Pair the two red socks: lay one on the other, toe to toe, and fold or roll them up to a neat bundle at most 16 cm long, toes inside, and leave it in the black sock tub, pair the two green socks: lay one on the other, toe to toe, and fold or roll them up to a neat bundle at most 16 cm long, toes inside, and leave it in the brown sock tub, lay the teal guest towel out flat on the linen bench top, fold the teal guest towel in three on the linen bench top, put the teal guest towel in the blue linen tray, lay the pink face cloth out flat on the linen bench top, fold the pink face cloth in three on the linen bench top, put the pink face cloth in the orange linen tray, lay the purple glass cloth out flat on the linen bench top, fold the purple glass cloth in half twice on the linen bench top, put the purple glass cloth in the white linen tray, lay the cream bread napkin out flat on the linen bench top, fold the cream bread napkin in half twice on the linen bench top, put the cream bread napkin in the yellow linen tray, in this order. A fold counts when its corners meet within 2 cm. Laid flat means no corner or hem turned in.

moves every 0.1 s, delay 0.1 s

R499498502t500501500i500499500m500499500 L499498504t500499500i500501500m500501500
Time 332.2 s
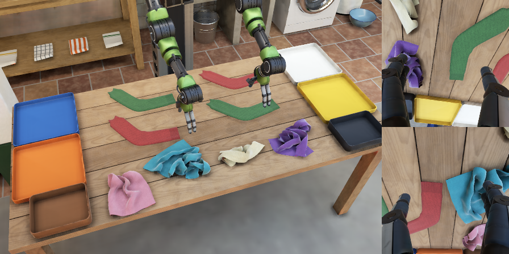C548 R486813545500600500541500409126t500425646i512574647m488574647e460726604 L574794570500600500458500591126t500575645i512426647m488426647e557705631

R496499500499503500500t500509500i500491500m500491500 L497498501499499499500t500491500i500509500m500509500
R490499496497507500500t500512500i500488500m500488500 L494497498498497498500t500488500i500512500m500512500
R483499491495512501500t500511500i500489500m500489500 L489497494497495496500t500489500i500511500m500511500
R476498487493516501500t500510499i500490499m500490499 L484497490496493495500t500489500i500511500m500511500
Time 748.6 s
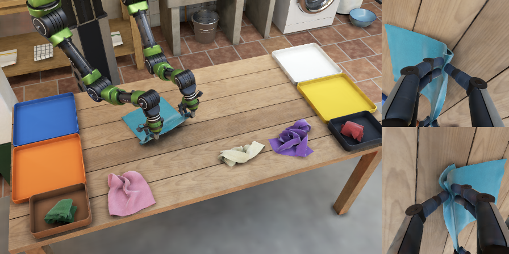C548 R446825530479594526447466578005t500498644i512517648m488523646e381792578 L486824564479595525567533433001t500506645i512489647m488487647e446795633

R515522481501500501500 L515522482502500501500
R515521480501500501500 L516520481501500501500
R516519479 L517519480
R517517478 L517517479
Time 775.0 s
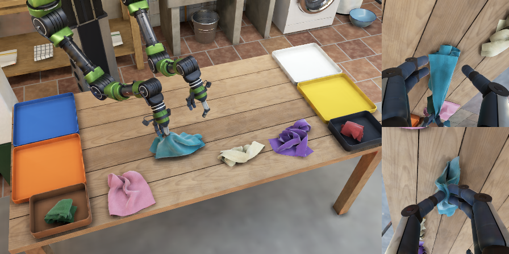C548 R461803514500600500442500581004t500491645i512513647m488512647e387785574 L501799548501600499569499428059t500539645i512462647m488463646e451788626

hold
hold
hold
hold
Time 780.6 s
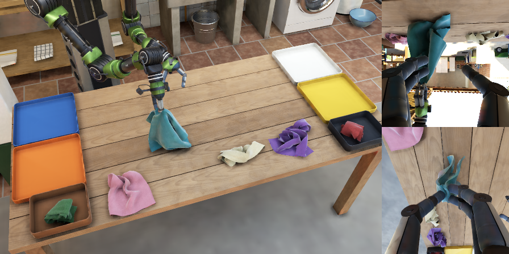C548 R458771524500600500469500595004t500491645i512512647m488512647e389759579 L473795587521547414598492519059t500539645i512462647m488463646e405784708

R499471501e500471500 L499472500e500472499
R499470500e500471500 L498471501e500472499
R499471500e500471500 L498471501e500472500
R499471500e500471500 L499471501e500472499
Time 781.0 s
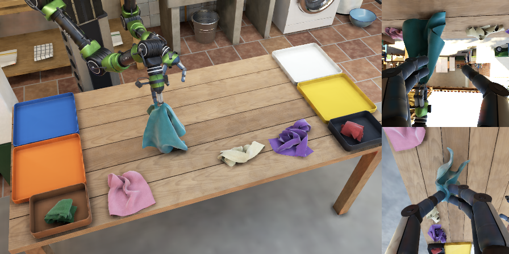C548 R458761524500600500469500595004t500491645i512512647m488512647e389750579 L473785587521547414598492519059t500539645i512462647m488463646e405775708

R499471501e500472500 L499471500e500472499
R499471501e500472500 L499472500e500472499
R498472501e500472500 L499472500e500472499
R498473501e499472500 L499474501e500472500
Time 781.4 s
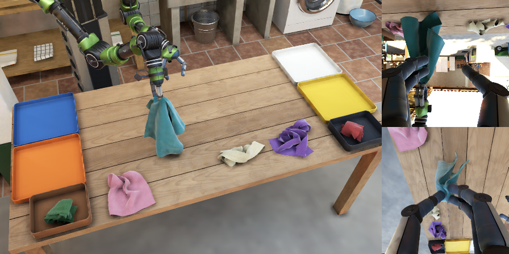C548 R459752524500600500469500595004t500491645i512512647m488512647e389741579 L473776587521547414598492519059t500539645i512462647m488463646e405766708

R498477500e498474501 L499477501e500472500
R499482500e499479501 L499482501e500477500
R499489500
hold
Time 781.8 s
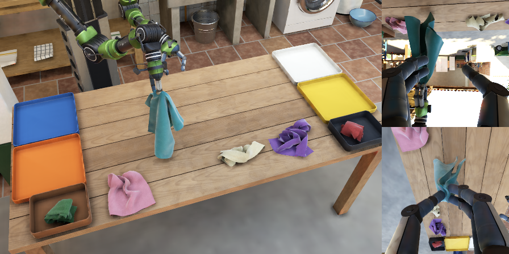C548 R458745524500600500469500595004t500491645i512512647m488512647e389732579 L473769587521547414598492519059t500539645i512462647m488463646e405757708

L499497500
hold
hold
L498498501
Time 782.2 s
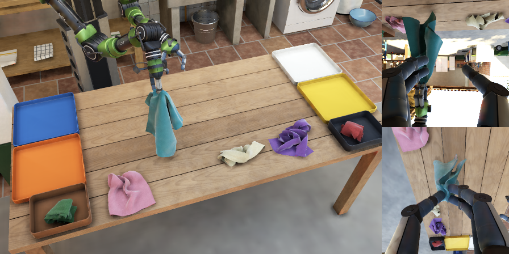C548 R458744524500600500469500595004t500491645i512512647m488512647e389731579 L473768587521547414598492519059t500539645i512462647m488463646e405755708

hold
hold
hold
hold
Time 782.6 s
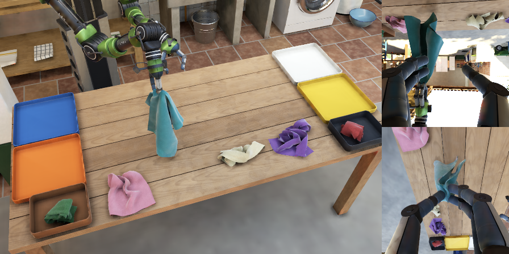C548 R458744524500600500469500595004t500491645i512512647m488512647e389731579 L473768587521547414598492519059t500539645i512462647m488463646e405755708

hold
hold
hold
hold
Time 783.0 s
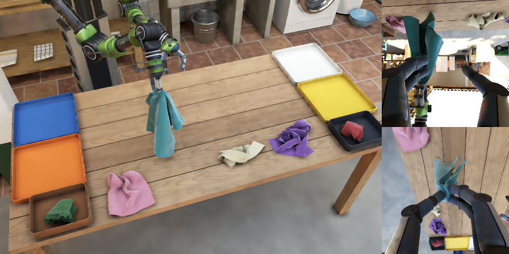C548 R458744524500600500469500595004t500491645i512512647m488512647e389731579 L473768587521547414598492519059t500539645i512462647m488463646e405755708

hold
hold
hold
hold
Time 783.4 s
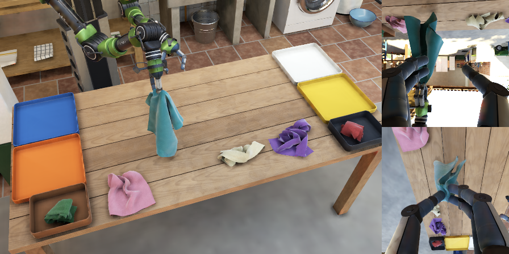C548 R458744524500600500469500595004t500491645i512512647m488512647e389731579 L473768587521547414598492519059t500539645i512462647m488463646e405755708

hold
hold
hold
hold
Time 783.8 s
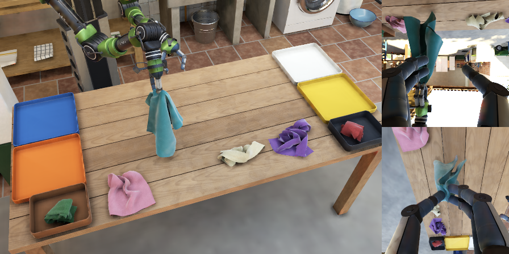C548 R458744524500600500469500595004t500491645i512512647m488512647e389731579 L473768587521547414598492519059t500539645i512462647m488463646e405755708

hold
hold
hold
hold
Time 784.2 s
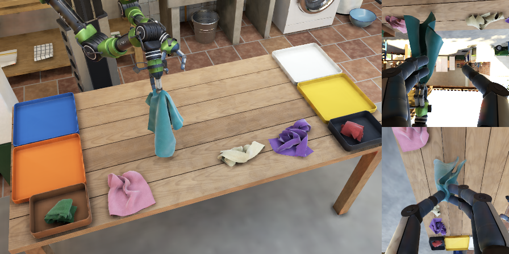C548 R458744524500600500469500595004t500491645i512512647m488512647e389731579 L473768587521547414598492519059t500539645i512462647m488463646e405755708

hold
hold
hold
hold
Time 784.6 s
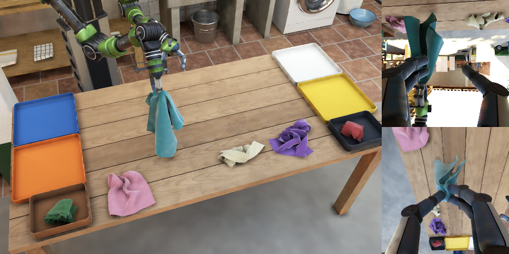C548 R458744524500600500469500595004t500491645i512512647m488512647e389731579 L473768587521547414598492519059t500539645i512462647m488463646e405755708

hold
hold
hold
hold
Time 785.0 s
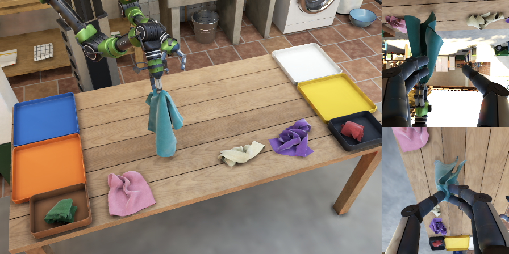C548 R458744524500600500469500595004t500491645i512512647m488512647e389731579 L473768587521547414598492519059t500539645i512462647m488463646e405755708

hold
hold
hold
hold
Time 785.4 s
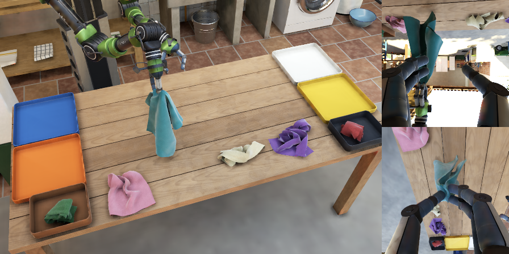C548 R458744524500600500469500595004t500491645i512512647m488512647e389731579 L473768587521547414598492519059t500539645i512462647m488463646e405755708

L498508497498500499500
L497518493497501499500
L494531489495502498500
L490539487494504499500
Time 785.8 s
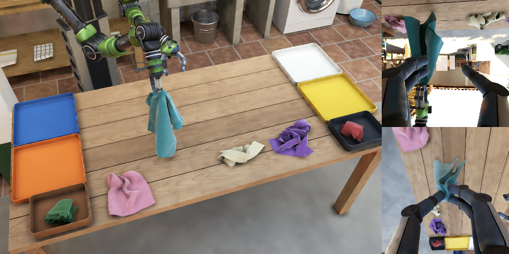C548 R458744524500600500469500595004t500491645i512512647m488512647e389731579 L472771585521545413598492519059t500539645i512462647m488463646e405755708

L484544487494506500500
L479545489495508501500
L475545492496509502500
L474544494497510503500
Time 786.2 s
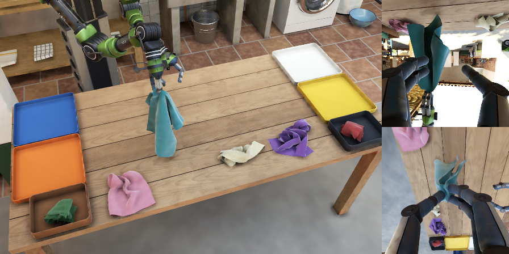C548 R459744523500600500469500595004t500491645i512512647m488512647e389731579 L468785581515539409599493513059t500539645i512462647m488463646e406756708

L476537496498509503500
L481528498499507503500
L487517499
hold
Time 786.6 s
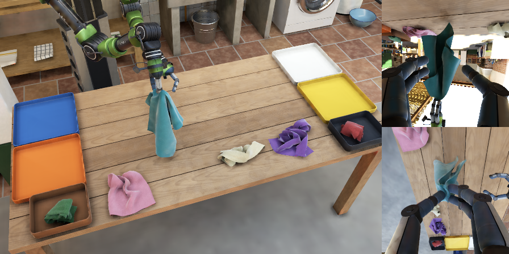C548 R458744524500600500469500595004t500491645i512512647m488512647e389731579 L461796579506537407600496505059t500539645i512462647m488463646e407756708

L496503500500501500500
hold
hold
hold
R500497502500503500500 L498501499500499500500
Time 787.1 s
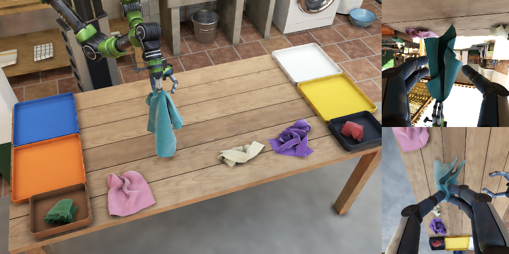C548 R458744524500600500469500595004t500491645i512512647m488512647e389731579 L460797579504537407600496503059t500539645i512462647m488463646e407756708

R501496503500506500500 L497502498499497500500
R504494505500510500500 L495504496499494500500
R505493506500512500500 L494505494499492500500
R506493507500514500500 L493506493499491500500
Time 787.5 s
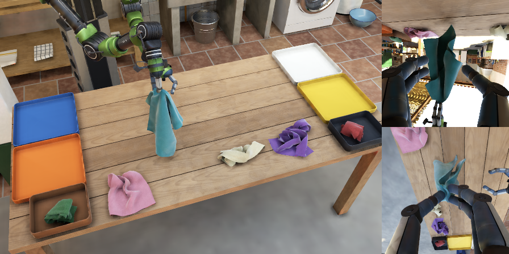C548 R459743524500600500474500596004t500491645i512512647m488512647e390730579 L459798579507537407600496506059t500539645i512462647m488463646e409756708

R507493507499515500500 L493506492499491500500
R507492507499515500500 L492507492499490500500
R507491506500515500500 L492506492499490499500
R507491507500515500500 L492506492499490499500
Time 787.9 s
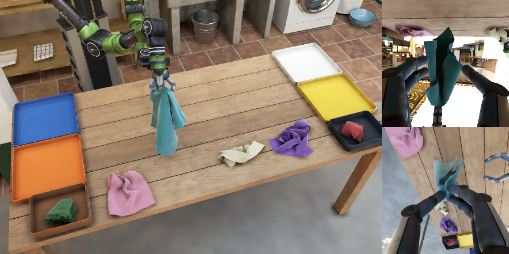C548 R462741526500600500489500599003t500491645i512512647m488512647e393727580 L458800576516536408599497516059t500539645i512462647m488463646e413757706

R507492507500516500500 L492506492499491499500
R506492507500516500500 L492506492499491500500
R506492507500515500500 L493506492500491500500
R506491507500515500500 L493506492500490500500
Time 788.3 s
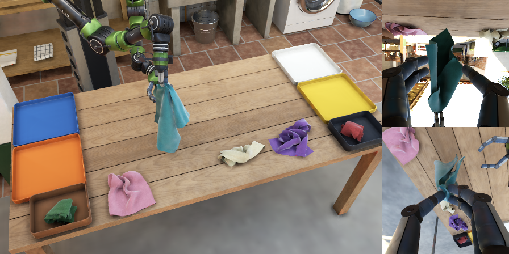C548 R464739528500600500507500600003t500491645i512512647m488512647e397723581 L456803573526534410596496527059t500539645i512462647m488463646e416758701

R506492507500515500500 L493506493500490500500
R506492506500515500500 L492506493499491500500
R505493505500513500500 L493506493499492500500
R504493505500511500500 L494505494499493500500
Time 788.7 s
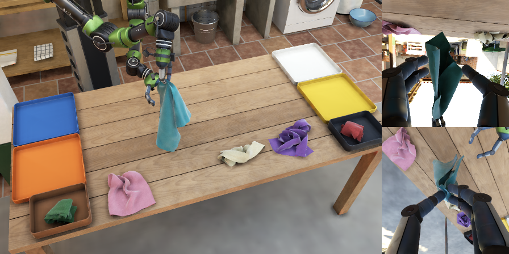C548 R467736530500600500523500597003t500491645i512512647m488511647e401719581 L454805571536534413593496537059t500539645i512462647m488463646e418759695

R503495504500508500500 L495503496500495500500
L496501498500497500500
hold
hold
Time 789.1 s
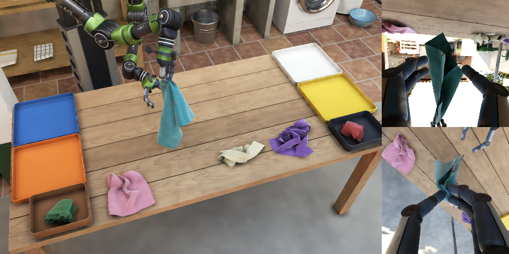C548 R468735531500600500533500595003t500491645i512512647m488511647e403716581 L453806569541533415590497543059t500539645i512462647m488463646e418759690

R499498501500501500500
hold
hold
hold
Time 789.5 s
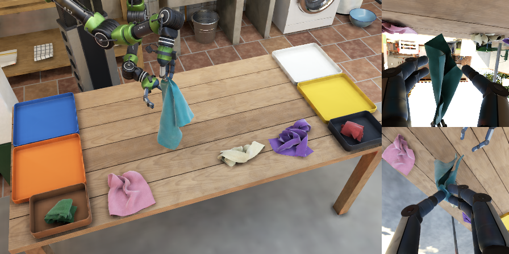C548 R468735531500600500534500594003t500491645i512512647m488511647e403716581 L453806569542534416590497543059t500539645i512462647m488463646e418759690

hold
hold
R498499501
R497499501
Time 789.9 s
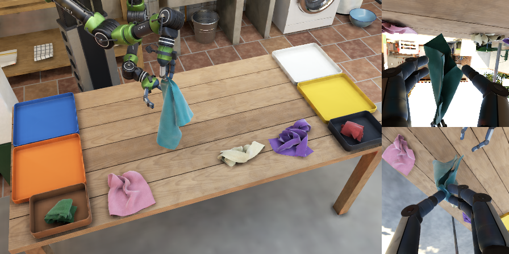C548 R468735531500600500534500594003t500491645i512512647m488511647e403716581 L453806569542534416590497543059t500539645i512462647m488463646e418759690

hold
hold
hold
hold
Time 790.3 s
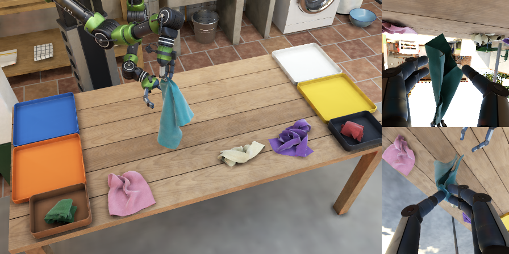C548 R468735531500600500534500594003t500491645i512512647m488511647e403716581 L453806569542534416590497543059t500539645i512462647m488463646e418759690

hold
hold
hold
hold
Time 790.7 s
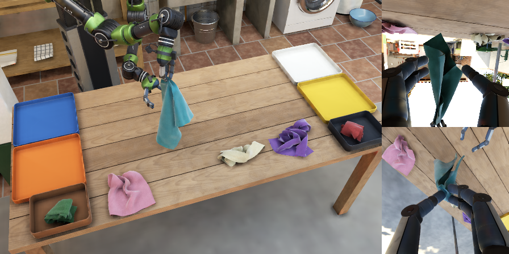C548 R468735531500600500534500594003t500491645i512512647m488511647e403716581 L453806569542534416590497543059t500539645i512462647m488463646e418759690

hold
hold
hold
hold
